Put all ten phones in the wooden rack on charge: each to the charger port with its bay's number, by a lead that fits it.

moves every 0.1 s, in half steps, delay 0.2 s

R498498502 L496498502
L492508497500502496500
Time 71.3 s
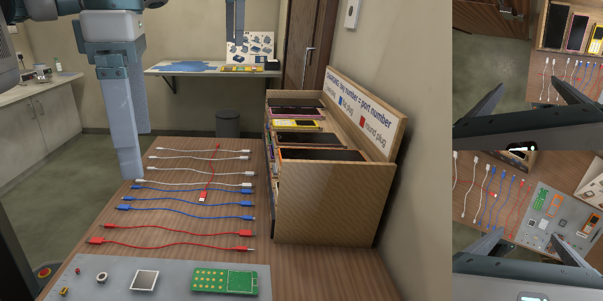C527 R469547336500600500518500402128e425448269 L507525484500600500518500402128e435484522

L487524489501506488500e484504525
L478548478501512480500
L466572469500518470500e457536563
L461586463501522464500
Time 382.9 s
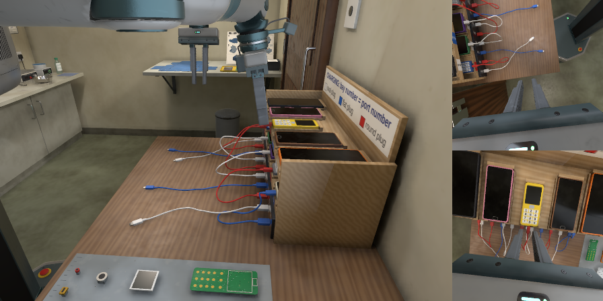C527 R523564413518598498491500400027e474494337 L477558485498598479400500509024e410501549

R447496482500544500500
R449498482500548500500
R449498480500548500500
R451498482500550500500
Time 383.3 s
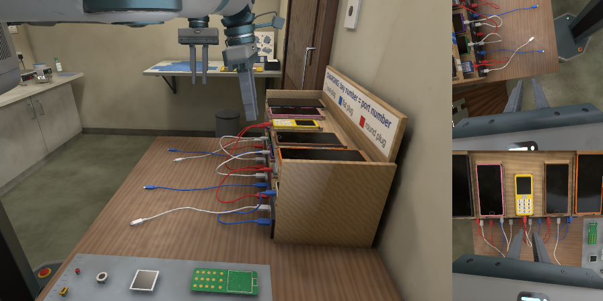C527 R515562411517598495473500404024e474492335 L477557485499598479400500509024e410501549

R453498482500550502500
R455498483500550502500
R455498483500550502500
R457498485500550500500
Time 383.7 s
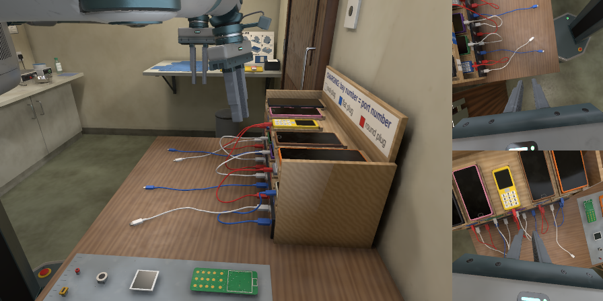C527 R508562409516598491448500415024e473492333 L477557485499598479400500509024e410501549

R457500485500548500500
R457500487500548500500
R457500487500548500500
R455500487500550500500
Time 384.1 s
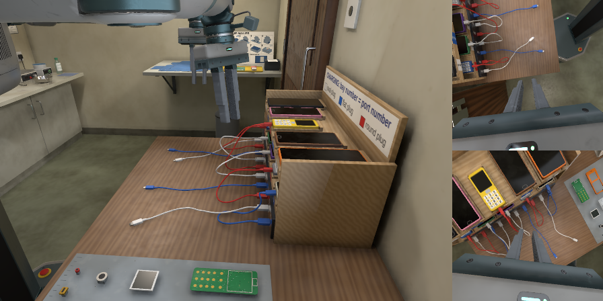C527 R502562407512598487427500431024e473492333 L477557485499598479400500509024e410501549

R455500487500550500500
R455502489500550500500
R455504489500550500500
R455508491500550500500
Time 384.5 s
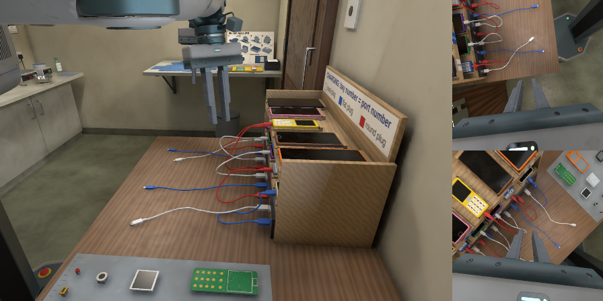C527 R495562405509598484412500453024e473493332 L477557485499598479400500509024e410501549

R455510491500550500500
R455512491500548502500
R455514491500548502500
R457516491500550500500
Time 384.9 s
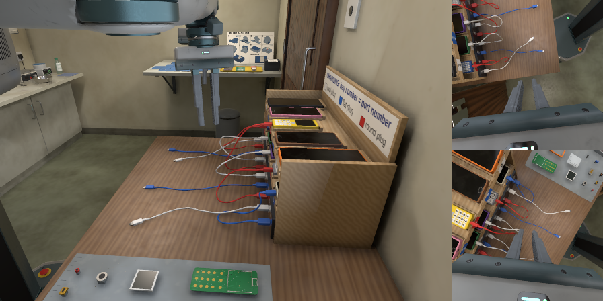C527 R489564404505598483402501478024e473495331 L477557485499598479400500509024e410501549

R459520491500550500500
R457522491500550500500
R455524491502548500500
R455524491502548500500
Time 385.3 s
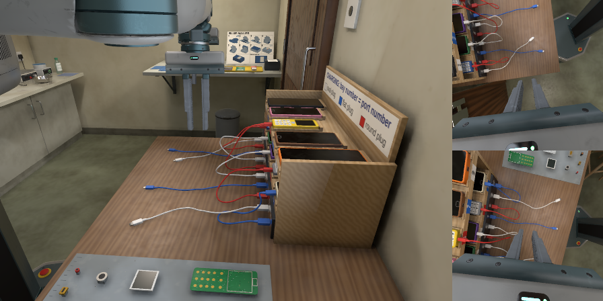C527 R482566403500598482400500505024e473497330 L477557485499598479400500509024e410501549

R457526491500550500500
R458526493500550500500e497520490
R458528493500550500500
R460528495500550500500
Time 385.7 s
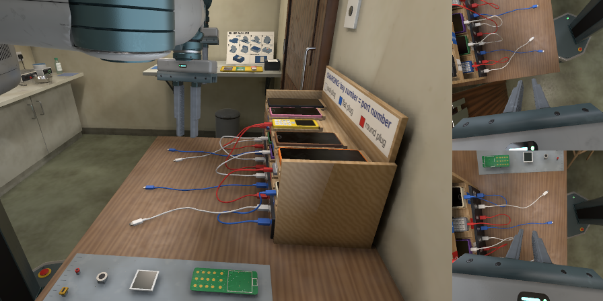C527 R476570402495598483405500531024e473501328 L477557485499598479400500509024e410501549

R460530493500548500500
R462530493500550500500
R464530493500548500500
R464530495502550500500
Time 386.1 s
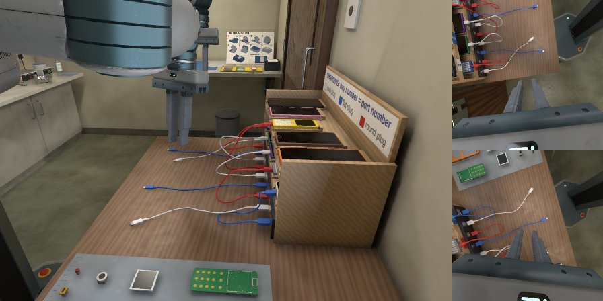C527 R470575401491598485416501555024e472504326 L477557485499598479400500509024e410501549

R466530495502550500500
R466532495500550500500
R468536496500548500500
R466540497500548502500
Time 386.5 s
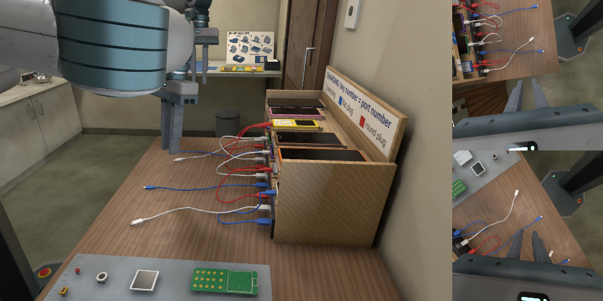C527 R465580401487599488434500575024e471509324 L477557485499598479400500509024e410501549

R468542498500548500500
R468544498500550500500e489534481
R468546498500550500500
R468550496500550500500
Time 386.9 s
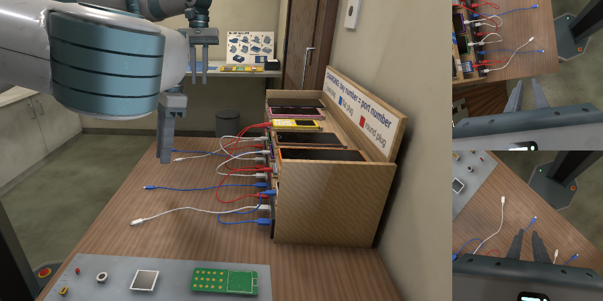C527 R460586400484598492456500590024e469514321 L477557485499598479400500509024e410501549

R470552498502548500500
R474552498502546500500
R476550498500542500500
R480540497500536500500
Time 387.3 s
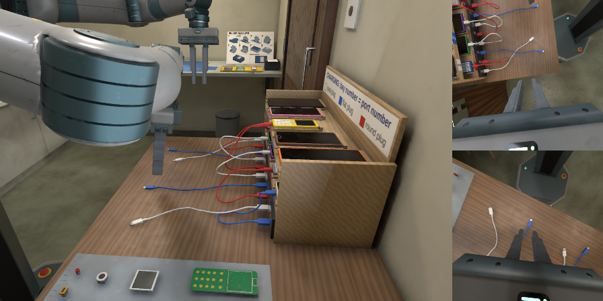C527 R455594400483598496481500598024e467519318 L477557485499598479400500509024e410501549

R484530497500528500500
R488518497
hold
hold
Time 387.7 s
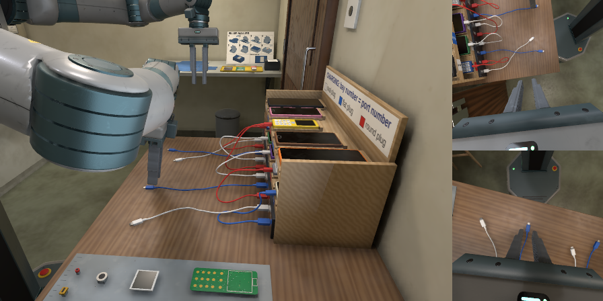C527 R453601400482598500500500600024e465525316 L477557485499598479400500509024e410501549

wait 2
R498500500
R496502500
R496506500500502500500
R496508498
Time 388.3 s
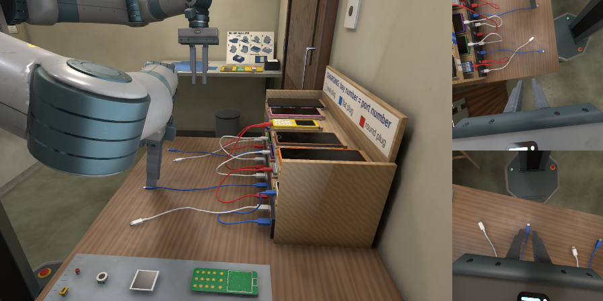C527 R452602400482598500502500600024e465526315 L477557485499598479400500509024e410501549

R496510498
R496510498
R496510498
R496510500
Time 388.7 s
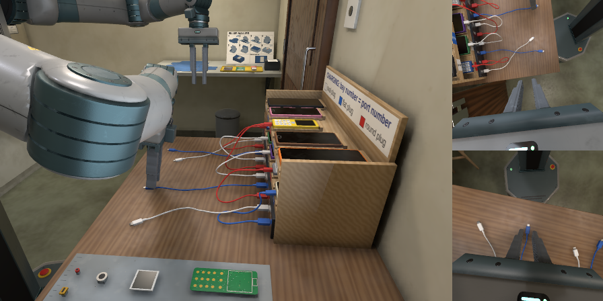C527 R452603400482598500503500600024e464527315 L477557485499598479400500509024e410501549

R498508500
R498506500
hold
R498502498
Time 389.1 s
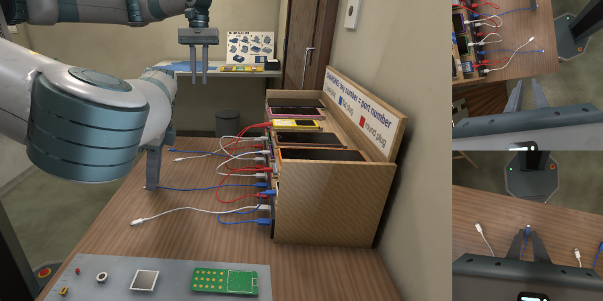C527 R452605400482598500503500600024e464528315 L477557485499598479400500509024e410501549

R498502498
R498502498
hold
hold
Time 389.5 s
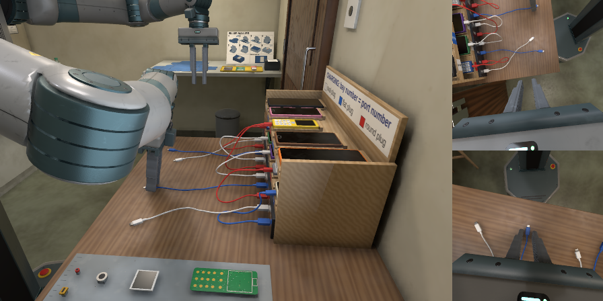C527 R452605400482598500503500600024e464529315 L477557485499598479400500509024e410501549

R498500498
R498502500
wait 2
R498500498
R498500498
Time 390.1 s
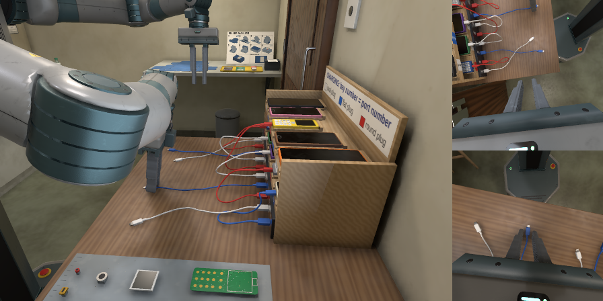C527 R452606400482598500503500600024e464529315 L477557485499598479400500509024e410501549

R500502498
hold
R500502498
hold
R498504498
R498498498
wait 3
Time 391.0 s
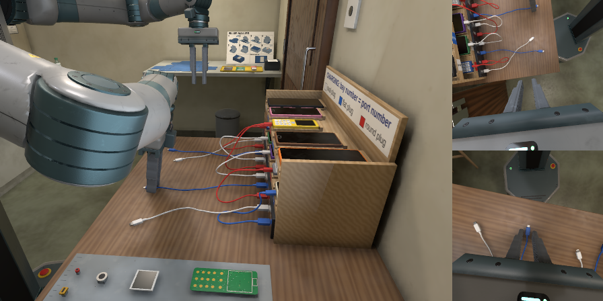C527 R452606400482598500503500600024e464529315 L477557485499598479400500509024e410501549

hold
hold
R498498500500500500476
hold
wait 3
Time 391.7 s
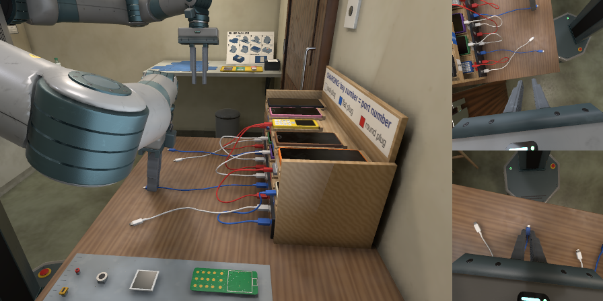C527 R452606400482598500503500600011e464529315 L477557485499598479400500509024e410501549

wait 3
R502484498500494498500
R506470496502486498500
R512454495502476500500
R517446493500466500500
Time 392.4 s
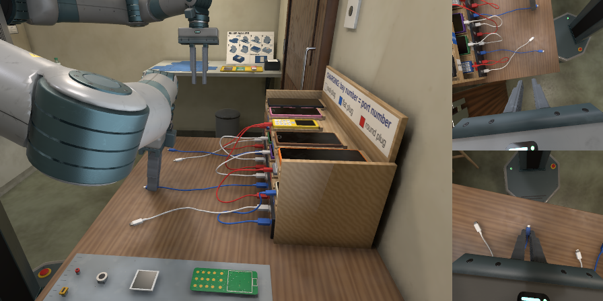C527 R452605400482598500502500600011e464529315 L477557485499598479400500509024e410501549

R518442495500460500500
R520442496500454500500
R520444498500452500500
R520446498500452500500
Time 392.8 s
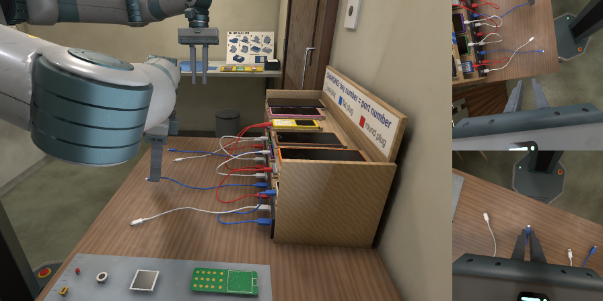C527 R455597399483598498484500599011e466524316 L477557485499598479400500509024e410501549

R520448496500452500500
R525450494500452500500
R527454494498452500500
R529456494500452500500
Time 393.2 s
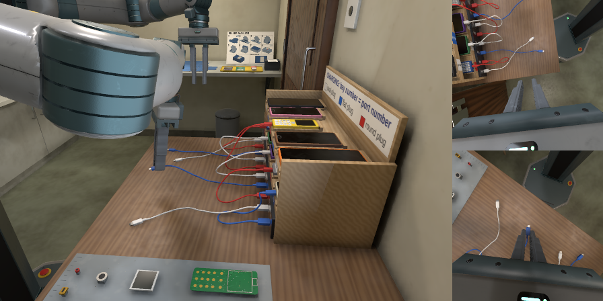C527 R458589399484598493459500591011e468518318 L477557485499598479400500509024e410501549

R529458494500450500500
R530458496500450500500
R530460496500452500500
R532458496500452500500
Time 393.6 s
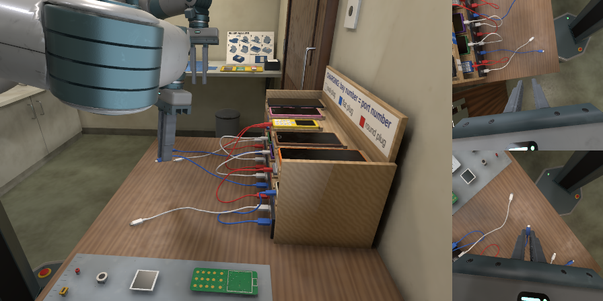C527 R463583398486598489437500577011e469512320 L477557485499598479400500509024e410501549

R533458494500452500500
R535458493500452500500
R536460495500452500500
R538462495500452500500e505464510
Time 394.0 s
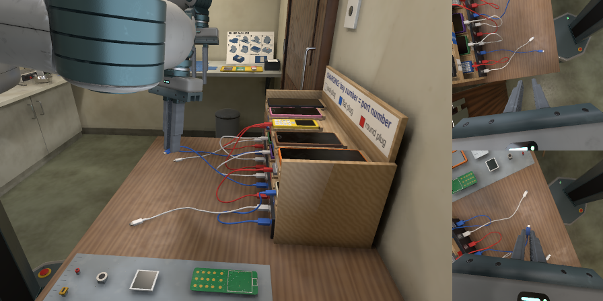C527 R468577398489598486419499558011e471507322 L477557485499598479400500509024e410501549

R540462495500450498500
R540464495500450498500
R538468495500450498500
R539470493500452500500
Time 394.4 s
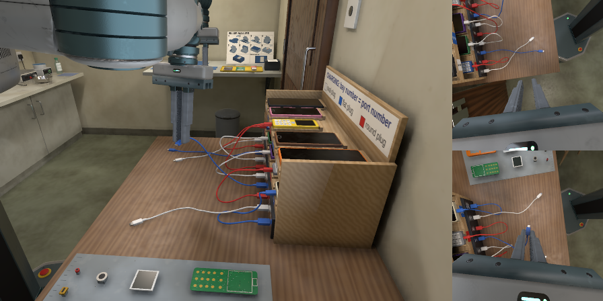C527 R474571397493598484406499535011e471502323 L477557485499598479400500509024e410501549

R539476493500452500500
R541480493500452500500
R538486495500452498500
R536490495500452498500
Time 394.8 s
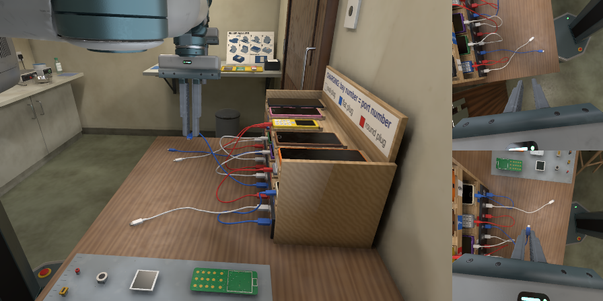C527 R480567397498598483400499510011e472498323 L477557485499598479400500509024e410501549

R535494495500452498500
R535496495500452500500
R536498495500452500500
R537500493500452500500
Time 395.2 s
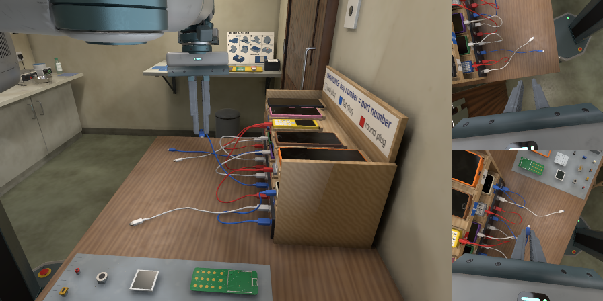C527 R486565396503598483401500484011e472496323 L477557485499598479400500509024e410501549

R537500493500450498500
R537500493500450498500
R535498491500450498500
R537498491500452500500
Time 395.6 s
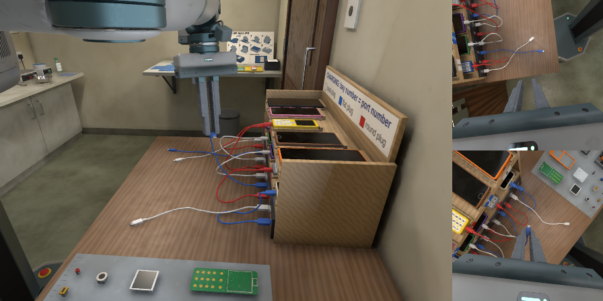C527 R492566395507598484409500458011e472496322 L477557485499598479400500509024e410501549

R535498491500452500500
R537500491500452500500
R537500493500452500500
R537500493500452500500
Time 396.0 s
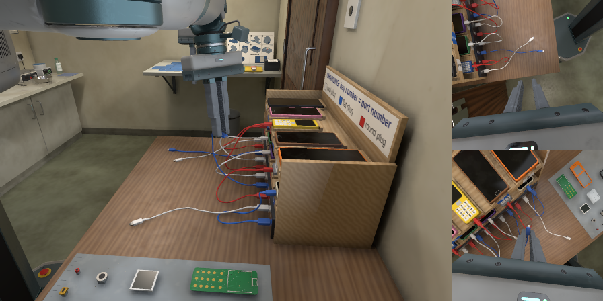C527 R498566394511598486423500436011e471495320 L477557485499598479400500509024e410501549

R537498493500452498500
R537498491500452498500
R539498491500452498500
R539498491500450500500
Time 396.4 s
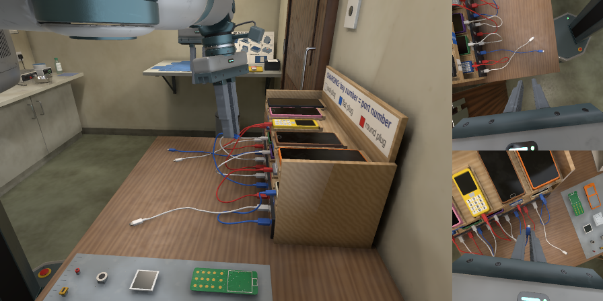C527 R504566393514598489442500418011e471495319 L477557485499598479400500509024e410501549

R541498491502450500500
R541498491502452500500
R539498493502454498500
R537498493500458498500
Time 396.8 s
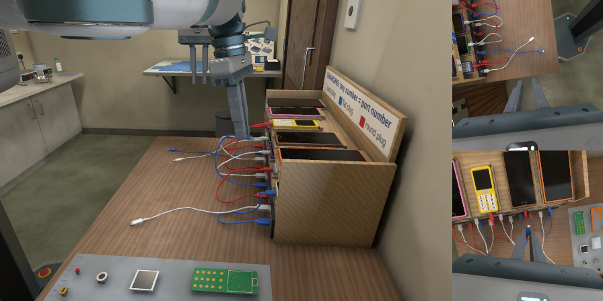C527 R510566392516598494466500406011e470495316 L477557485499598479400500509024e410501549

R531498494500466498500
R525500494500474498500
R520500496
R518502495500490500500
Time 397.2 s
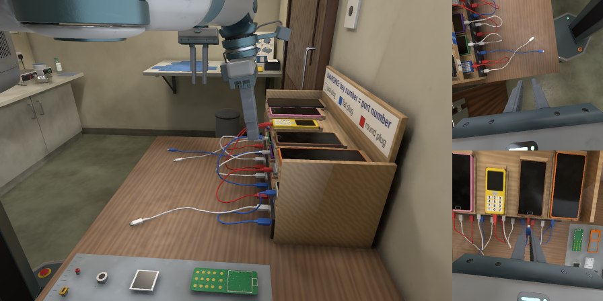C527 R516566391518598498487500401011e469495314 L477557485499598479400500509024e410501549

R514500497500496500500
R510500497
hold
hold
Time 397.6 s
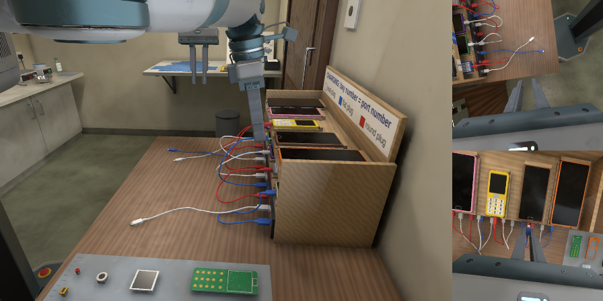C527 R519566390518598499493500400011e469495314 L477557485499598479400500509024e410501549

hold
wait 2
R500500498
R504500496
R506500496
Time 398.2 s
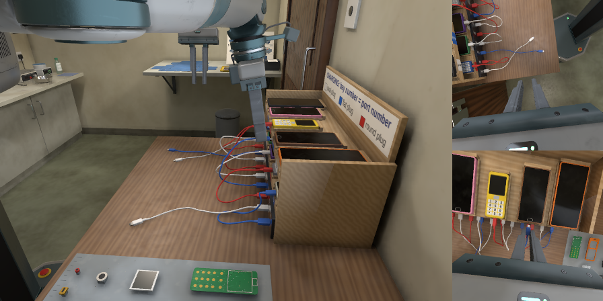C527 R520566390518598499493500400011e469495315 L477557485499598479400500509024e410501549

R506498498
R504498498
hold
R502498498
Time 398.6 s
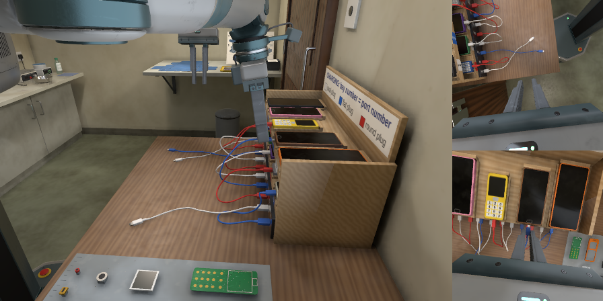C527 R521567390518598499493500400011e470495315 L477557485499598479400500509024e410501549

R502498498
R504498498
hold
R504498498
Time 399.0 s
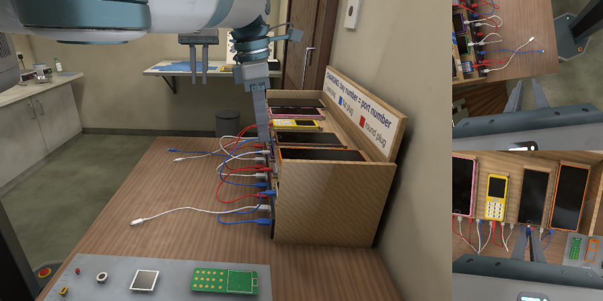C527 R522567390518598499493500400011e470495315 L477557485499598479400500509024e410501549

hold
R504498498
R504500496
R506500496
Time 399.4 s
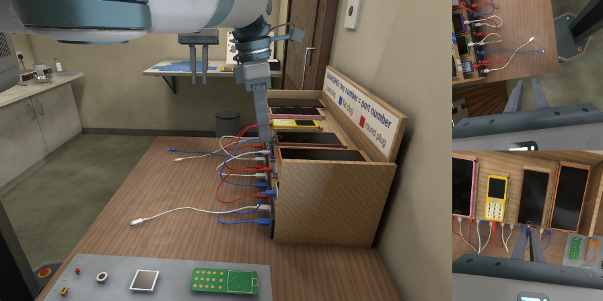C527 R522567390517598499492500400011e470495315 L477557485499598479400500509024e410501549

hold
R506500496
hold
R508500497
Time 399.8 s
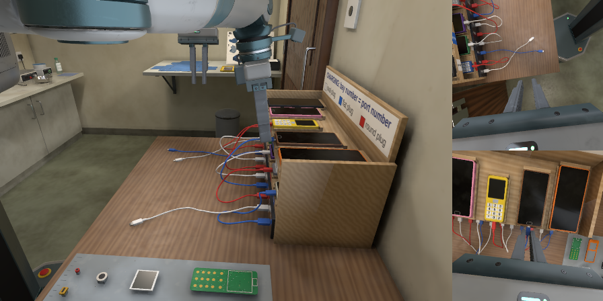C527 R522567390517599499493500400011e470495316 L477557485499598479400500509024e410501549

hold
R508498497
hold
R506498498
R506498498
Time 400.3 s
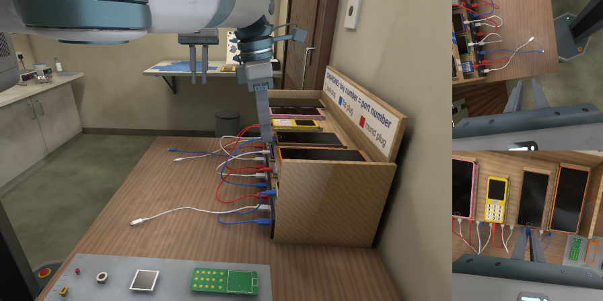C527 R523567390517599499493500400011e470495316 L477557485499598479400500509024e410501549

R508500499
hold
R510500497
hold
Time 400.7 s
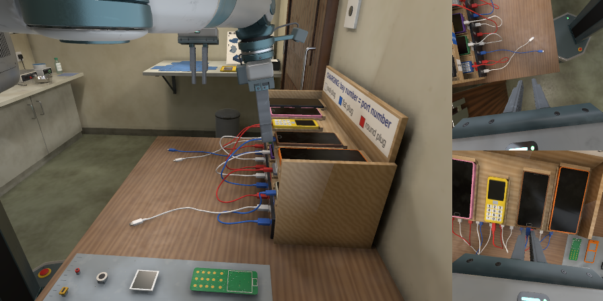C527 R523567390517599499493500400011e470495316 L477557485499598479400500509024e410501549

R500500498500500500500
R500500498500500498500
hold
hold
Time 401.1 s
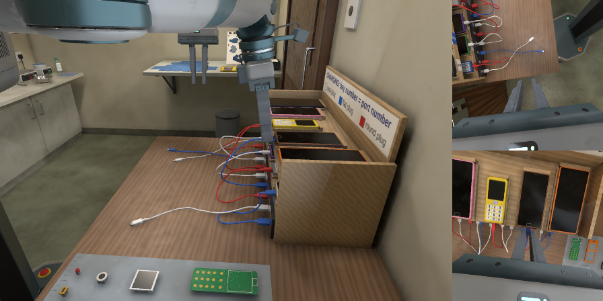C527 R523567390516599499493500400011e470496317 L477557485499598479400500509024e410501549

hold
hold
hold
R500500498500500498500
R498500498
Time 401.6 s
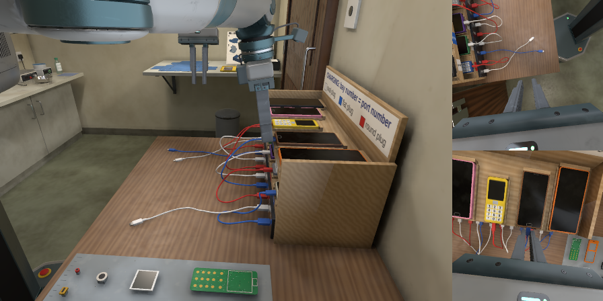C527 R523567390517599499493500400011e470495316 L477557485499598479400500509024e410501549

hold
hold
hold
hold
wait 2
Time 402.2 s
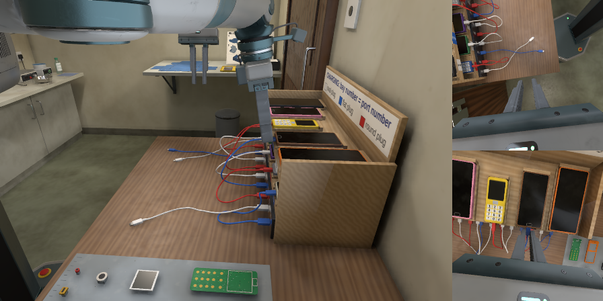C527 R523567390518598499493500400011e470495316 L477557485499598479400500509024e410501549

hold
R496498498
R494498500
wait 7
R496498498500500500514
R496498498500500500512
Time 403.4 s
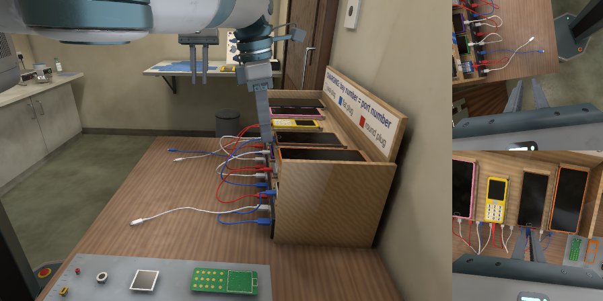C527 R523567390518598499492500400011e470495316 L477557485499598479400500509024e410501549

hold
hold
R498498500
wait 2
R486476499500500500504
